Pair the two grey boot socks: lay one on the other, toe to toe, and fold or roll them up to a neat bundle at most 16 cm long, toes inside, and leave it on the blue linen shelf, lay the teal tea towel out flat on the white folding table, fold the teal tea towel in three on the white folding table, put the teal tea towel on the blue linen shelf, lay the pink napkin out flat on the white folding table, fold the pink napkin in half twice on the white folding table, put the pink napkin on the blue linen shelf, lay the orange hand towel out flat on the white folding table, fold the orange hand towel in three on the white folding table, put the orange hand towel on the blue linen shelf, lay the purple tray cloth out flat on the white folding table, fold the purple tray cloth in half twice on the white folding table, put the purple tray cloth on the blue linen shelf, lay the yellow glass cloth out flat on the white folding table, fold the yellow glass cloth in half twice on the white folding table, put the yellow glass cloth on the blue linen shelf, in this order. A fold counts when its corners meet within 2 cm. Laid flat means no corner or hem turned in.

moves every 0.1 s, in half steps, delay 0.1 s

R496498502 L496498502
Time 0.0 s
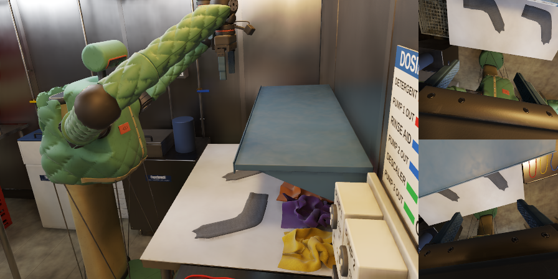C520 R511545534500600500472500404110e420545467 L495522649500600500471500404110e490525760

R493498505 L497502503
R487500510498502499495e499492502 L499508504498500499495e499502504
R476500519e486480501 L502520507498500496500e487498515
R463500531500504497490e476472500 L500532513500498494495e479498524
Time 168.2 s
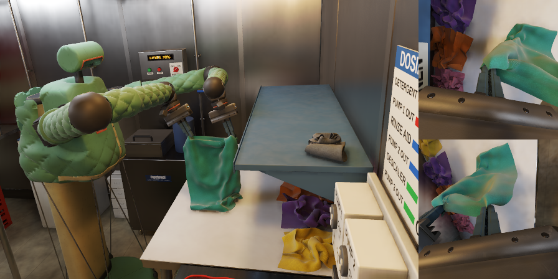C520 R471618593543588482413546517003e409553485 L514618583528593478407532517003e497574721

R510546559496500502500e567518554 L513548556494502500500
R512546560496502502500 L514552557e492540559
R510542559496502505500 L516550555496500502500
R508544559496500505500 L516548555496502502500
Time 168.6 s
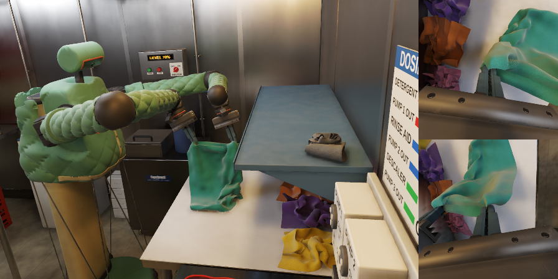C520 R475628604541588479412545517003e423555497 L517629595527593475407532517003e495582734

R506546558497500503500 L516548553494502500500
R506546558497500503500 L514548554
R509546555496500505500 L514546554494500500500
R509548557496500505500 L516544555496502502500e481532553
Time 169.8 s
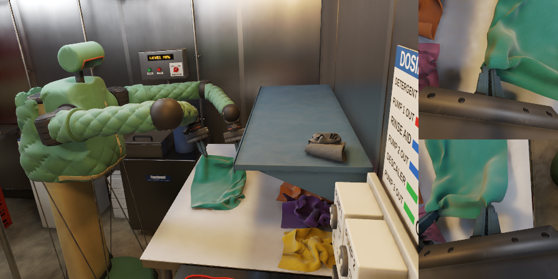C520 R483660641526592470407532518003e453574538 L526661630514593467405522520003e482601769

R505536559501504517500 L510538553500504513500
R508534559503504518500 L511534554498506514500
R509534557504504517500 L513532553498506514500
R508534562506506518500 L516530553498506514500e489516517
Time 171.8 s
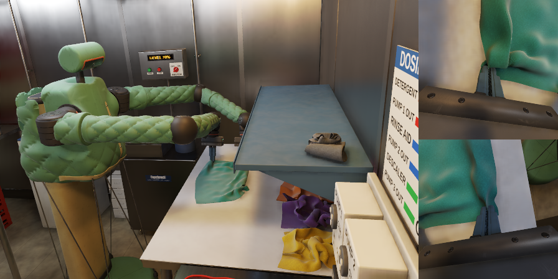C520 R490680669492596474404499528003e462597565 L532680656489592463404500529003e472609783

R497498500502500501500
hold
hold
R496498499
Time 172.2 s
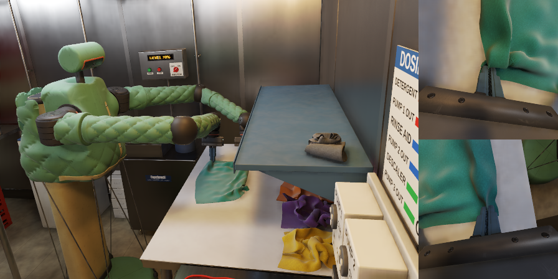C520 R490680669491596474404499528003e462598565 L532680656488592464404499529003e472609782

R496500499
hold
hold
R496500499
hold
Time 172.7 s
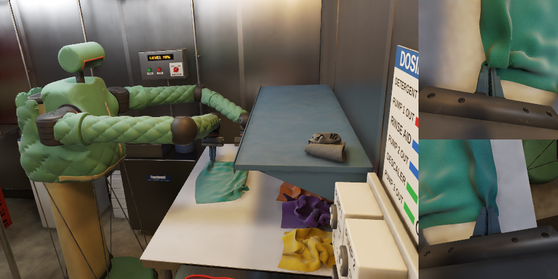C520 R490681669491596474404499528003e462598565 L532680656488592463404499529003e472609782

R497500497
R497500497500500500514 L497500500500498500514
R493500499500500500506 L498500499500498500505
R490500502500500500512 L503500497501500498509
R489498501 L505498497
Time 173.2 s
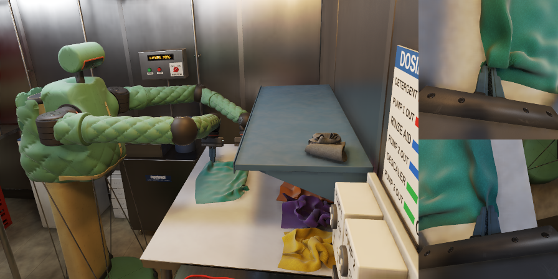C520 R490681669492596474404499528012e462598565 L532680656489592463404499528014e472609783

R489498501500500500505 L505496497500500500511
R489498501 L503498497
R487498502500500500512 L503498497500500500506
R489498501 L504496495
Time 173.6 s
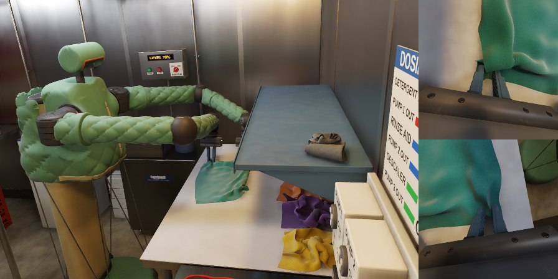C520 R488681670492596474404499528020e462598565 L534680656489592463404499529018e473610782

R489496501500500500507 L504498495500500500506
R489498501 L504500495
R489498501502500501507 L504500495501500498506
R490498502 L504500495
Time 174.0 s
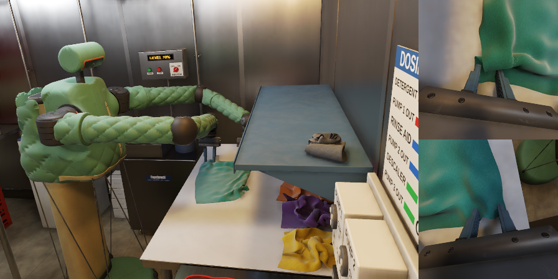C520 R486681670492596474404499528036e462598565 L535681655488592463404499529030e474610780

R490500499500500500507 L505500497500500500506
R489500501 L504500498
R489500501 L504500498
hold
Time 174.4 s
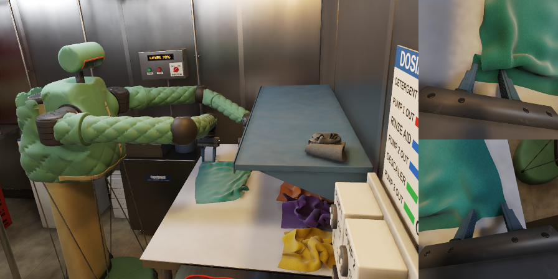C520 R485681670492596474404499528050e462598565 L537681655489592463404500529041e474610779

hold
hold
R497482497500498497500
R494464495500494494500
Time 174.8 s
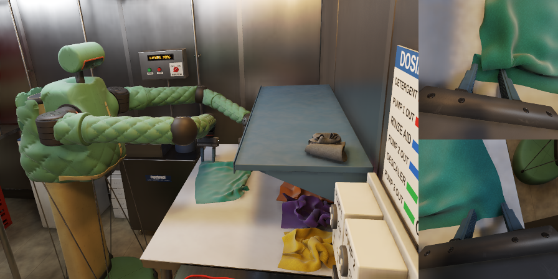C520 R484681671492596474404499528050e462598565 L537681655489592463404500529041e475610779

R495450493500494494500
R495444490500492494500
R498444477501488493500
R497448463501484496500
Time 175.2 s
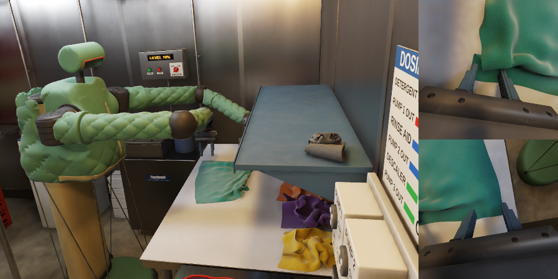C520 R484671669498596474403504522050e462592563 L537681655489592463404500529041e475610779

R496450446503478497500
R496450434504472498500
R498454425504468501500
R501460422503466500500
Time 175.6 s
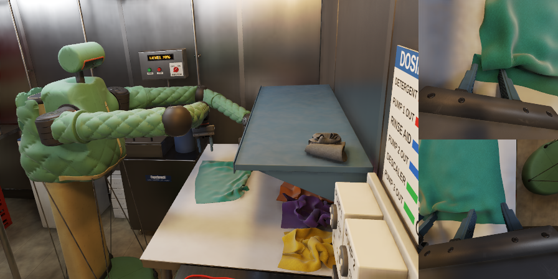C520 R484660657505597477400506504050e459584550 L537681655489592463404500529041e475610779

R505470420503464500500
R507478424503466500500
R510484424502468501500
R513490427502470501500
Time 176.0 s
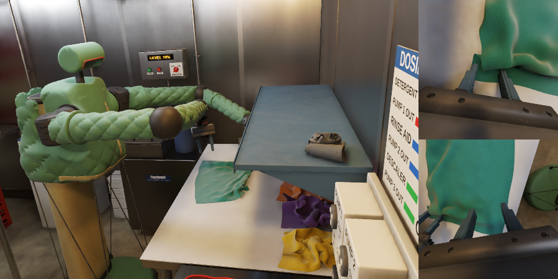C520 R485655640511598481402506479050e452579532 L537681655489592463404500529041e474610779

R517496425502468501500
R522498419502468501500
R526498414500466503500
R527498416500466503500
